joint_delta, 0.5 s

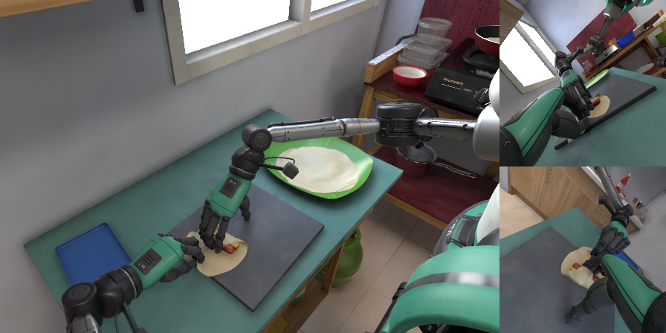R joints 74 16 -74 78 89 -64 -41, 490 95 28, 0 1 -100, -8 100 1, 95, tips 15 -8 124, 21 102 125, 4 102 125, -13 102 121, -27 100 104. L joints 52 58 -58 76 149 -72 -100, 490 207 35, 2 -61 -79, -3 79 -62, 0, tips 15 -43 123, 24 -56 125, 6 -56 124, -10 -42 58, -21 -41 52. Torso joints 229. Base. Camera 150 411 611, 51 -57 -65, -74 -67 0

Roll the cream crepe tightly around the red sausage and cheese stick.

R501506501506500496501499t500500500i500500500m500500500r500500500l499501500 Lt501498500i499502499m500500500r500500501l500500500 B500500500
